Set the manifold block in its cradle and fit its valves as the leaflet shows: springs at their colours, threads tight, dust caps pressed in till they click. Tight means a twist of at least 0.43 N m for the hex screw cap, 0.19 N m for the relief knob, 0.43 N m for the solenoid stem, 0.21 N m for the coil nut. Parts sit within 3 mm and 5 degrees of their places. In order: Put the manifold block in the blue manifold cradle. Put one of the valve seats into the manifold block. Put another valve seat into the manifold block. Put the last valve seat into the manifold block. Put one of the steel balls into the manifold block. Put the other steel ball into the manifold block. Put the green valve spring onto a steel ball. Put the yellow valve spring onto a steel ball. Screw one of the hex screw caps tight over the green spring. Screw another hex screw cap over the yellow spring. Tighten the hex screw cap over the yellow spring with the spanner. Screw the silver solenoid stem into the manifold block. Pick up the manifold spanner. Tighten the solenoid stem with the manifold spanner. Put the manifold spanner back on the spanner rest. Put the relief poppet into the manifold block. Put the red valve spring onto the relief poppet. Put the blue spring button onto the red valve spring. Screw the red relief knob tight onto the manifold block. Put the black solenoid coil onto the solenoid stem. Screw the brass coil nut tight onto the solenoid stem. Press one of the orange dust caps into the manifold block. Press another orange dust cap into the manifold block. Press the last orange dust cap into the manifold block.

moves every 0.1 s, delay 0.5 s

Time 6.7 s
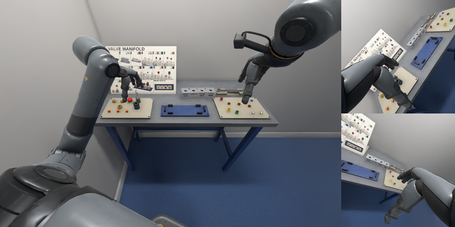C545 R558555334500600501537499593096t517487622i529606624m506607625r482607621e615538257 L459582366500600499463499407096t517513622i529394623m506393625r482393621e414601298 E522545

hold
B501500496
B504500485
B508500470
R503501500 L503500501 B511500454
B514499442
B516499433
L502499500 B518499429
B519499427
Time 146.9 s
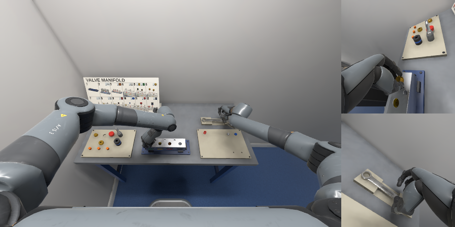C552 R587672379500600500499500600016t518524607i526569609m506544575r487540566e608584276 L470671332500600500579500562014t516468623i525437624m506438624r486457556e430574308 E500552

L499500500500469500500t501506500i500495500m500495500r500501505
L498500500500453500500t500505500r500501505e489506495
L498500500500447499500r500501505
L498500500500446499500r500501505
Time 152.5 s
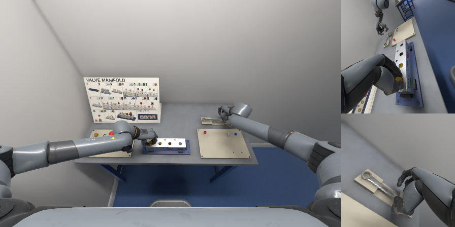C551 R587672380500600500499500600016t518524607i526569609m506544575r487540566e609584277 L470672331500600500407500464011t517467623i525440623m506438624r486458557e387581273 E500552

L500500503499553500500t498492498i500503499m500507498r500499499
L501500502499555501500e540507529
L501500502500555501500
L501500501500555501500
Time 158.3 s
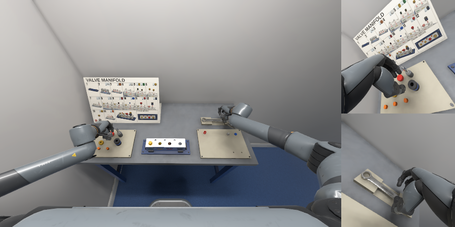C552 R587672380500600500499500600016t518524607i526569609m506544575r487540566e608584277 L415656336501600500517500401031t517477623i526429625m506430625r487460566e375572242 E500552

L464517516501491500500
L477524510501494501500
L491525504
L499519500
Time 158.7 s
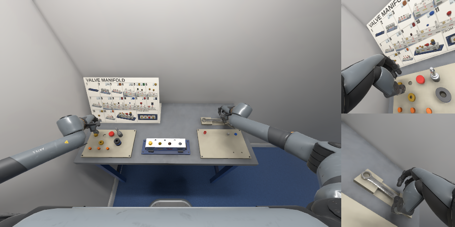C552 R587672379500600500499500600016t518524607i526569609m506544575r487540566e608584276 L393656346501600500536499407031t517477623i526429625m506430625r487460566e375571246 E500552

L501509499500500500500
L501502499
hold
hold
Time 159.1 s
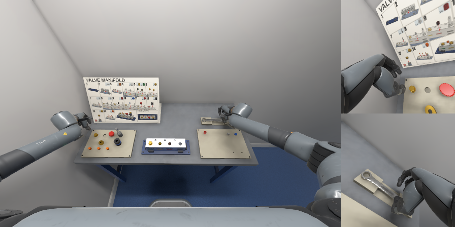C552 R587672379500600500499500600016t518524607i526569609m506544575r487540566e609584276 L375663354501600500550500413031t517477623i526429625m506430625r487460566e378577250 E500552

L500500500
hold
hold
hold
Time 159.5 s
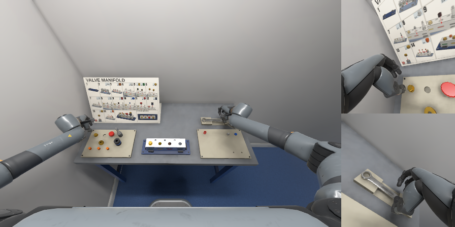C552 R587672379500600500499500600016t518524607i526569609m506544575r487540566e608584276 L375668354500600500550500414031t517477623i526429625m506430625r487460566e379581252 E500552

Le505512495
Le509523490
Le512526489
Le514526491
Le516526492
L499500500e518526493
Le515519496
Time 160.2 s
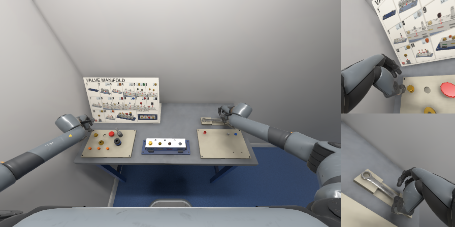C552 R587672379500600500499500600016t518524607i526569609m506544575r487540566e608585276 L375668355500600500550500414031t517477623i526429625m506430625r487460566e380583250 E500552

hold
hold
L501507499
L502515498
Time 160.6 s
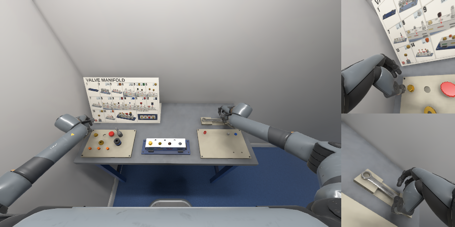C552 R587672379500600500499500600016t518524607i526569609m506544575r487540566e608584276 L375668354501600500550500414031t517477623i526429625m506430625r487460566e386594246 E500552

L503523496
L503527496
L503528496
L502524497
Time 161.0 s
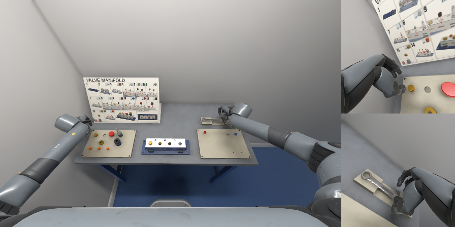C552 R587672379500600500499500600016t518524607i526569609m506544575r487540566e608585276 L375668354500600500550500414031t517477623i526429625m506430625r487460566e390599245 E500552

L501518499
L500513499
hold
L500502500
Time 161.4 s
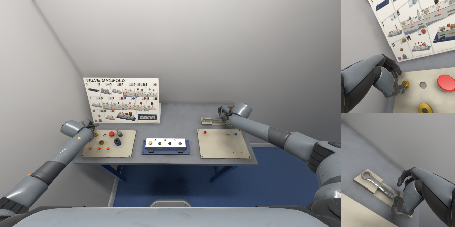C552 R587672379500600500499500600016t518524607i526569609m506544575r487540566e608585276 L376678353500600500550500414031t517477623i526429625m506430625r487460566e393602246 E500552

hold
Lm500499500
hold
Lt499500501
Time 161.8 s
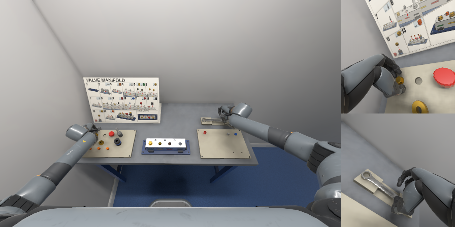C552 R587672379500600500499500600016t518524607i526569609m506544575r487540566e608585276 L376685352500600500550500414031t517477623i526429625m506430625r487460566e396605247 E500552

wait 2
L500503499
Lt500501500
L499504500
hold
L500504499
hold
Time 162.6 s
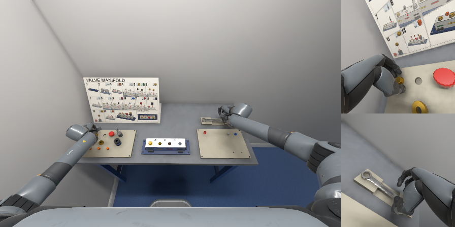C552 R587672380500600500499500600016t518524607i526569609m506544575r487540566e608585277 L376685353500600500550500414031t516477624i526429625m506429625r487460566e396605248 E500552

hold
L500502499
L499500499t501501500
L499500500
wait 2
Lt500497500i500502500m500503500
Lt500492500i499508500m500509500
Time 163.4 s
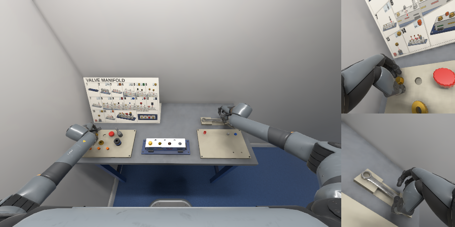C552 R587672380500600500499500600016t518524607i526569609m506544575r487540566e608585277 L376685352500600500550500414031t516477624i526429625m506429625r487460566e396605248 E500552

Lt500488500i499511500m500511500
L500500500t500495499i500502500m500502499
Lt501488497i500505499m500505498r500499498
Lt501482494i499508497m500508496r500500497
Lt501483494i499509497m500510496r500500497
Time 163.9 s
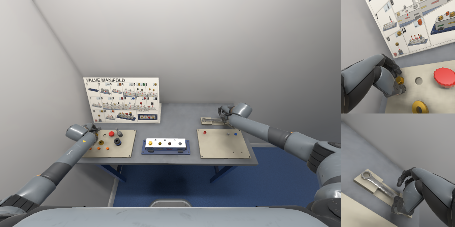C552 R587672379500600500499500600016t518524607i526569609m506544575r487540566e608585276 L376685352500600500550500414031t517477624i526429624m506430625r487460566e396605247 E500552

Li499509497r500500497
Lm500510496r500500497
Lr500500497
Lr500500497
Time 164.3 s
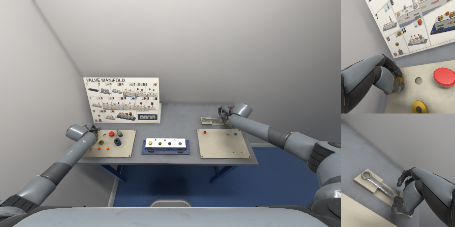C552 R587672379500600500499500600016t518524607i526569609m506544575r487540566e608585276 L376685352500600500550500414016t517469623i525436625m506437624r487460566e396605247 E500552

hold
Lr500499498
L500499500
L501494499
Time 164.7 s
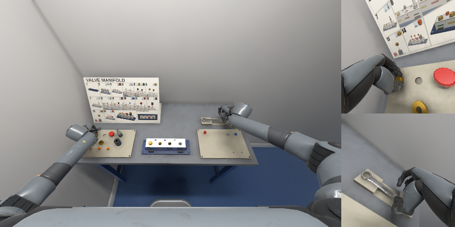C552 R587672379500600500499500600016t518524607i526569609m506544575r487540566e608585276 L376685352500600500550500414012t517466622i525438624m506437624r487460562e396605247 E500552

L501488499t502485495r500499499
L500483499
L499477500
L500467500
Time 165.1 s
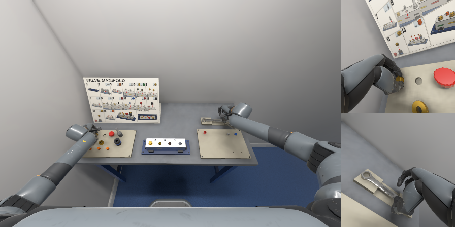C552 R587672379500600500499500600016t518524607i526569609m506544575r487540566e608585276 L376685352500600500550500414012t517466622i525438624m506438624r487459558e396605247 E500552

L501457499e482483491
L508452497e482482489
L518454494e487485489
L533469490e496495488
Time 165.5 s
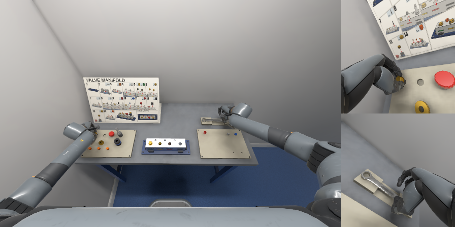C552 R587672379500600500499500600016t518524607i526569609m506544575r487540566e608585276 L376680352500600500550500414012t517466623i525438624m506438624r487458557e395604245 E500552

L545486486e503504488
L552497484
L553501483
L554503483
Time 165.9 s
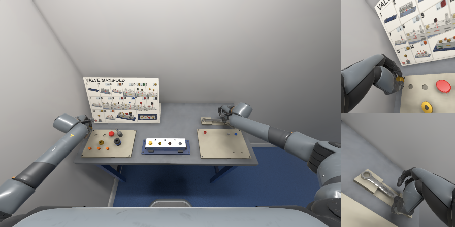C552 R587672379500600500499500600016t518524607i526569609m506544575r487540566e609584276 L379661351500600500550500414012t517466623i525438624m506438624r487458557e388598241 E500552

L553503483
L553502484e514513498
L553502484e515513500
L553502485e518515502
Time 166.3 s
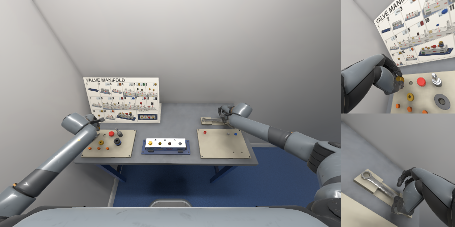C552 R587672379500600500499500600016t518524607i526569609m506544575r487540566e608584276 L395655346500600500550500414011t517466623i525438624m506438624r487458557e389598236 E500552

L553503486500499500500e521517504
L553504488500498500500e524518508
L554505491499497500500e528519512
L555506495499495500500e534519517
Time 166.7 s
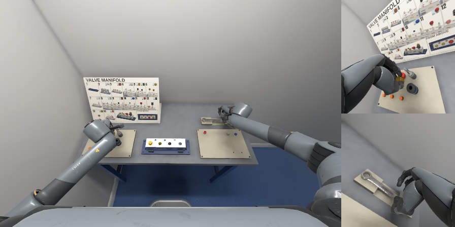C552 R587672379500600500499500600016t518524607i526569609m506544575r487540566e608584276 L418656339500600500550500414011t517466623i525438624m506438624r487458557e395605234 E500552

L555507498500494499500e538518519
L555508499500493499500e540516519
L554508499500493500500e542513520
L551507500500493500500e541509519
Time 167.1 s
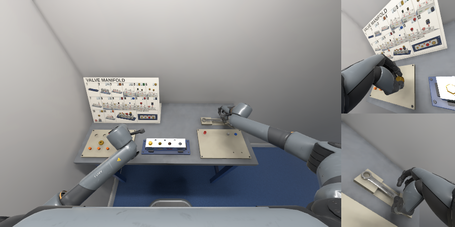C552 R587672379500600500499500600016t518524607i526569609m506544575r487540566e608585276 L444658332500600500552501415011t517466623i525438624m506438624r487458557e404612236 E500552

L546508500499494499500
L531511500499496499500t500485495r500499499
L515512500
L505510499
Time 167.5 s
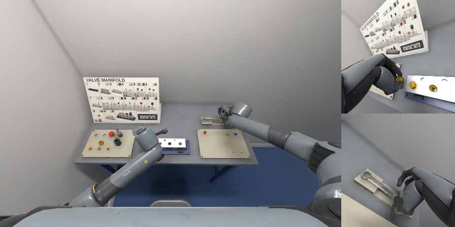C552 R587672379500600500499500600016t518524607i526569609m506544575r487540566e608585276 L465660331500600500559500419011t518466623i525438624m506438624r487458557e420620243 E500552

L500505500
L499502500
L500501500
hold
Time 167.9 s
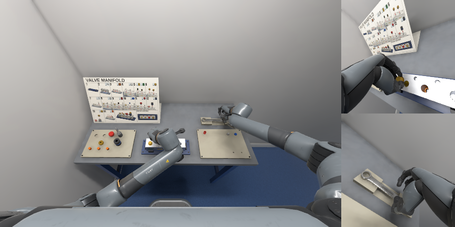C552 R587672379500600500499500600016t518524607i526569609m506544575r487540566e608585276 L483664331500600500566500425011t517466623i525438624m506438624r486458557e435623250 E500552

hold
hold
hold
hold
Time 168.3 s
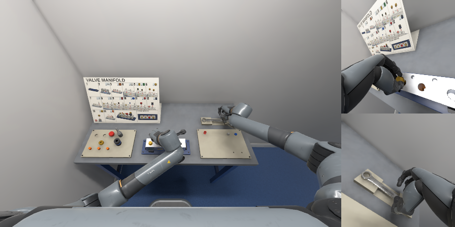C552 R587672379500600500499500600016t518524607i526569609m506544575r487540566e609585276 L485667331500600500566500425011t517466622i525438624m506438624r486457556e437623250 E500552

L499503500
L499505500
L499505500
L500504500
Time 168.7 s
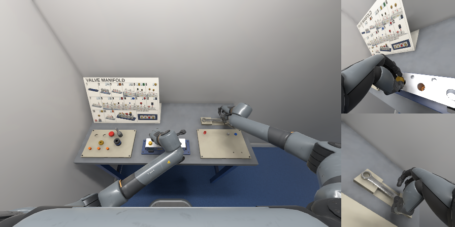C552 R587672379500600500499500600016t518524607i526569609m506544575r487540566e608585276 L485667331500600500566499425011t517466622i525438624m506438624r486457556e437623250 E500552

L500503499501499500500
L500502499
L500502500500500500500
hold
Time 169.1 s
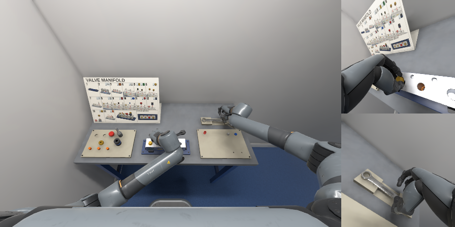C552 R587672379500600500499500600016t518524607i526569609m506544575r487540566e608585276 L485669331500600500566499425011t517466622i525438624m506438624r486457556e436623250 E500552

L500501500
L500502500
hold
hold
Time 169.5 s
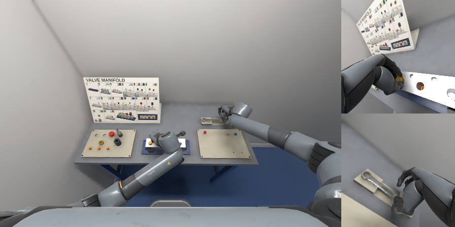C552 R587672379500600500499500600016t518524607i526569609m506544575r487540566e608584276 L485670331500600500567500425011t517466623i525439624m506438624r486457556e437623249 E500552

hold
Re499504498
Re496513493 Lt502484495m500510496
R499501500e493520489
Re491523488
Re488524489
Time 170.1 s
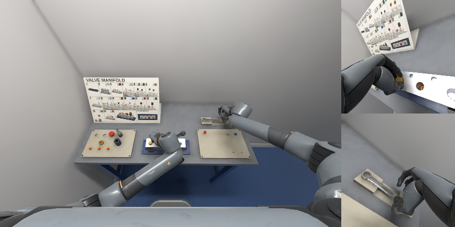C552 R587672380500600500499500600016t518524607i526569609m506544575r487540566e608585277 L485670331500600500566500425012t517467623i525439624m506438624r486457556e437623250 E500552

R500500500e486523489
Re483523490
Re481523491
Re479522493
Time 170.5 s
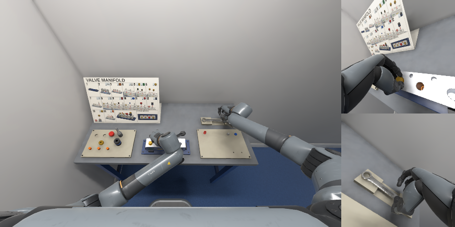C552 R587672380500600500499500600016t518524607i526569609m506544575r487540566e607589274 L485670331500600500566500425012t517467623i525439624m506438624r486457556e437623250 E500552

Re477521494
Re475519496
R500500500500500500500e481513498
Re491506499
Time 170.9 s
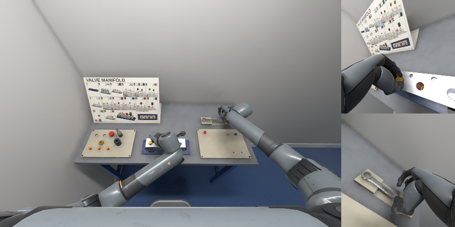C552 R587672380500600500499500600016t518524607i526569609m506544575r487540566e601599269 L485670331500600500566500425012t517467623i525439624m506438624r486457556e437623250 E500552

hold
hold
R499500501
Rt499498503i500503504m500500503
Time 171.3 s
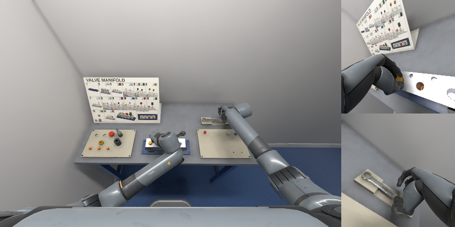C552 R587672380500600500499500600016t518524607i526569609m506544575r487540566e591608267 L485670331500600500566500425012t517467623i525439624m506438624r486457556e437623250 E500552

Rt499490511i501514513m500504520
Rt499476516i502527515m500522540
Rt500470511i503531508m500547544
Rt501475503i502518501m500550527
Ri501508498m500541508
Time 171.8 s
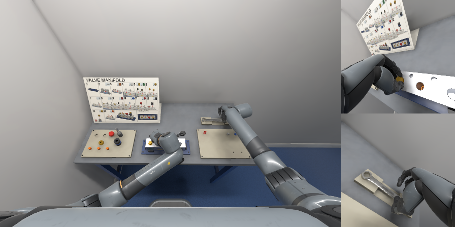C552 R587672380500600500499500600016t518524607i526569609m506544575r487540566e589610267 L485670331500600500566500425012t517467623i525440624m506438624r486457556e437623250 E500552

hold
hold
Rt500499500
Rt499507501i500499500m500499499
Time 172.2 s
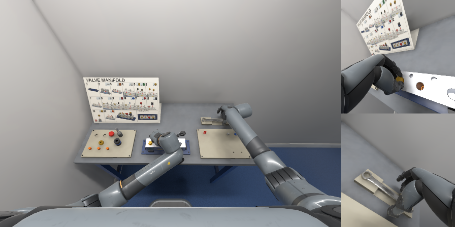C552 R587672380500600500499500600077t516496624i529602625m506577623r487540566e589610267 L485670331500600500566500425012t517467623i525440624m506438624r486457556e437623250 E500552

Rt500511502i499494500m500493500 Lt502486496i500505498m500508497
Rt500514502i499490500m500488500 L499501500t502487497
R500501501t500510501i499492499m500488500 Lt502488497i500504499
Ri499492499m500488500
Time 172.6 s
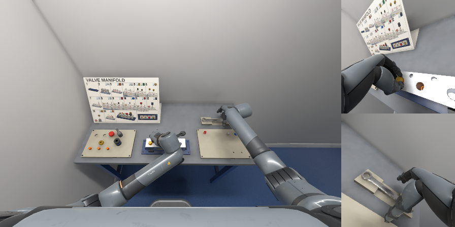C552 R587672380500600500499500600096t517488622i529602625m506606625r487540566e589610267 L485670331500600500566500425012t517467623i525440624m506438624r486457556e437623250 E500552

Rt500501498i499490499m500488500 Lt502489497
Rt500502498i499489500m500488500 Lm500507497
Rt500508499i499488500m500488500
Rt500511500i499488500m500488500 L500501500t501489497
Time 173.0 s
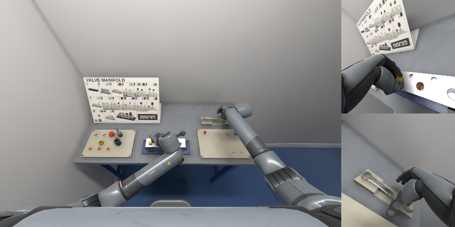C552 R587672380500600500499500600083t517497624i528594626m506599625r487540566e589610267 L485670331500600500566500425012t517467623i525439624m506438624r486457556e437623250 E500552

Rt500511500i499489500m500488500 Li500504499
Rt500511500i500495500m500495500
Rt500510500i500497500m500496500
Rt500499500m500499500
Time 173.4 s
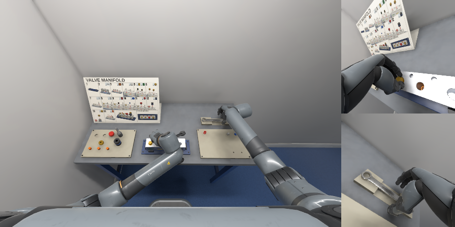C552 R587672380500600500499500600060t517505624i527580625m506582625r487540566e589610267 L485670331500600500566500425012t517468623i525439624m506438624r486457556e437623250 E500552

Rt500502499i500496499m500495499
Rt500504500i500499500m500499500
hold
Rt500504500
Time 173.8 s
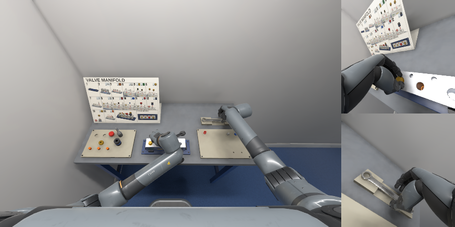C552 R587672380500600500499500600034t517519624i526569625m506570625r487540566e589610267 L485670331500600500566500425012t517468623i525439624m506438624r486457556e437623250 E500552

Rt500503500i500498500m500498500
Ri500501500m500500499 L500501500500502500500
Ri500501500m500501500 L500501500500520500500
Ri500501500m500501500 L500501500500541500500e452490500
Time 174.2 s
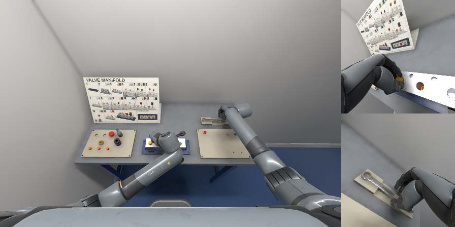C552 R587672380500600500499500600027t517523623i525567624m506567624r487540566e589610267 L485670331500600500566500425012t517468623i525439624m506438624r486457556e437623250 E500552

L499501500500551500500
L499501500500554500500e441476509
R500506503500501500500 L499501500500554500500
R502513506500502500500 L499501500500554500500e449463525
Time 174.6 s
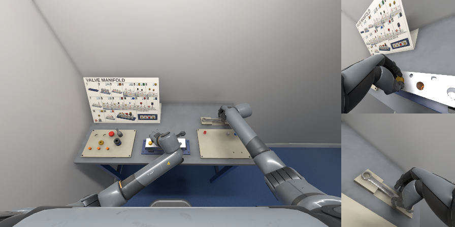C552 R587672380500600500499500600024t517526624i525567625m506567624r487540566e589610267 L485670331500600500563500422012t517467623i525439624m506438624r486457556e436623249 E500552

R502519507500502500500 L499501500500554500500t499490497i500503499
R502520507500502500500 L499502500499553500500
R501517505 L499502500499549500500
R501512502 L499501500499543499500e490444555
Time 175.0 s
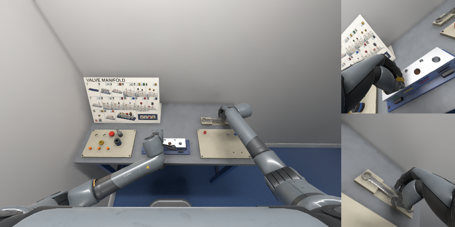C551 R587672380500600500500500600025t517526624i525568625m506567624r487540566e589610267 L485670331500600500493500400012t518468623i525439624m506438624r486457556e415617251 E500552

R501510500 L499502500499539499500
R500508500 L498502501500535500500
R500507500 L497502501500531501500e517463539
R500506500 L497502502500530501500
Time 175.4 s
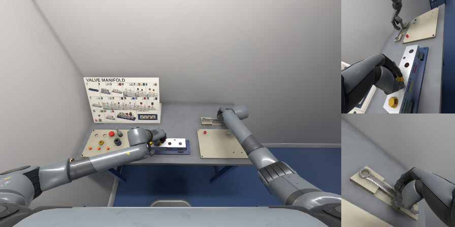C552 R587680382500600500502500600025t517526624i525568625m506567624r487540566e586609271 L485671331499600500424500434012t518468623i525440624m506438624r486457556e396599265 E500552

R500506501 L498502502499536501500e518506513
R500506501 L498501502499543500500
R499505501 L498501502499549500500
R500503500 L499501502499552500500
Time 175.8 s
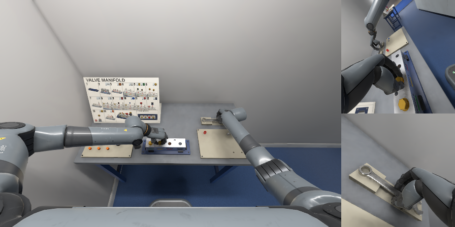C552 R587683383500600500503500600025t517526624i525568625m506567624r487540566e583609273 L484671331500600500402500479012t517468623i525440624m506438624r486457556e396576287 E500552

L500501501500554501500e544506522
L500501501500554501500
L500501501500554501500
Rt500501500 L500501501500554501500e543499514
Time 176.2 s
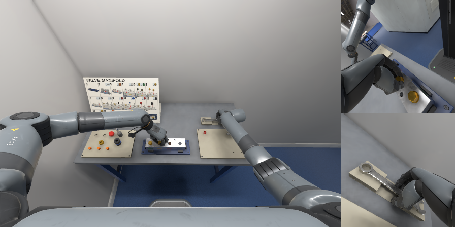C551 R587686383500600500502500600025t517526624i525568625m506567624r487540566e582609274 L483671332500600501405500531011t518467623i525439624m506438624r486457556e403575295 E500552

L500501500500554501500
L500501500500554501500t499491497m500506498e532495508
L501501500500554501500e528490508
L501501499500554501500
